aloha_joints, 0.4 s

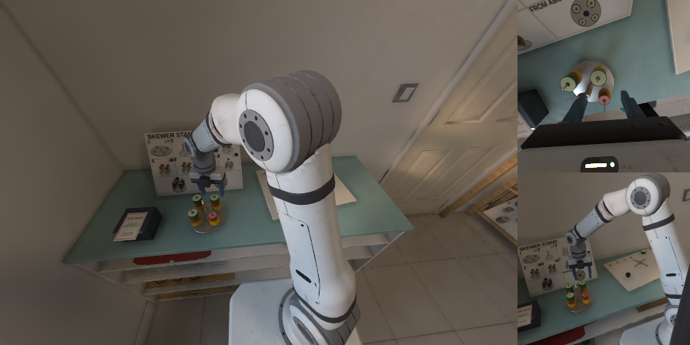R joints -36 18 109 1 53 45, 449 281 157, -1 0 -100, -16 -99 0, 63. Torso joints 455. Base. Camera 6 143 671, 72 -6 -69, -9 -100 0
[-0.622, 0.319, 1.897, 0.009, 0.928, 0.778, 0.57, 0.455, 0.000, 0.000, 0.000]

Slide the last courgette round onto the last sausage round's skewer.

[-0.403, 0.322, 1.915, 0.002, 0.904, 0.635, 0.57, 0.455, 0.000, 0.000, 0.000]
